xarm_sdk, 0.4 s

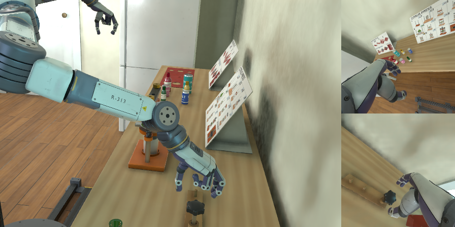R 430 -655 146, -1 1 -100, 85 -53 -1, 73, tips 15 3 124, 24 90 125, 6 91 125, -10 40 66, -22 39 60. L 471 328 383, 0 0 -100, -100 0 0, 52, tips 15 -13 124, 24 -80 125, 7 -80 125, -10 -40 66, -21 -39 60. Base. Camera 35 -1243 636, 43 82 -38, 90 -44 7
right.set_servo_cartesian([429.7, -655.2, 146.3, -179.6, -0.1, 58.2])
right.set_gripper_position(644)
right.move_thumb(14.9, 2.9, 124.1)
right.move_index(23.6, 90.4, 125.4)
right.move_middle(5.9, 90.8, 124.9)
right.move_ring(-10.1, 39.9, 66.0)
right.move_little(-21.5, 38.9, 59.6)
left.set_servo_cartesian([470.6, 327.7, 382.8, -179.7, 0.3, -90.1])
left.set_gripper_position(463)
left.move_thumb(14.7, -12.8, 124.4)
left.move_index(23.8, -80.0, 125.4)
left.move_middle(6.6, -80.1, 125.3)
left.move_ring(-9.7, -40.2, 65.7)
left.move_little(-21.0, -38.6, 59.9)
base.move(0.0, 0.0, 0.0)

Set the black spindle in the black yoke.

right.set_servo_cartesian([429.7, -657.9, 136.0, -179.7, 0.2, 58.4])
right.set_gripper_position(646)
right.move_thumb(14.7, 1.9, 124.5)
right.move_middle(5.9, 91.3, 125.1)
right.move_ring(-10.1, 40.0, 65.8)
right.move_little(-21.3, 38.8, 59.6)
left.set_servo_cartesian([470.7, 328.2, 382.7, -179.7, 0.3, -90.1])
left.set_gripper_position(465)
left.move_thumb(14.7, -12.9, 124.4)
left.move_index(24.3, -79.9, 125.4)
left.move_middle(6.5, -80.2, 125.2)
left.move_ring(-9.8, -40.1, 65.5)
left.move_little(-20.7, -38.6, 60.0)
base.move(0.0, 0.1, 0.0)
